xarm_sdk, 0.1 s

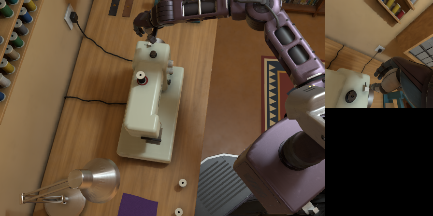R 646 5 345, 0 0 -100, 94 34 0, 17, tips 12 23 105, 20 52 105, 5 52 105, -8 34 56, -18 33 50. Camera 98 265 1253, 30 -16 -94, -59 -81 -5
arm.set_servo_cartesian([646.3, 4.9, 345.3, -179.9, 0.2, 110.1])
arm.set_gripper_position(178)
arm.move_thumb(11.5, 22.6, 105.4)
arm.move_index(19.5, 52.0, 105.0)
arm.move_middle(5.0, 52.1, 105.3)
arm.move_ring(-7.9, 33.6, 55.6)
arm.move_little(-17.9, 32.9, 50.5)

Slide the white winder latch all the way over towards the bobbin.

arm.set_servo_cartesian([609.2, -7.7, 371.8, -179.7, 0.2, 110.2])
arm.set_gripper_position(337)
arm.move_thumb(12.5, 13.6, 104.4)
arm.move_index(19.5, 65.0, 105.0)
arm.move_middle(5.0, 65.1, 105.3)
arm.move_ring(-7.9, 33.5, 55.6)
arm.move_little(-17.6, 33.2, 50.5)
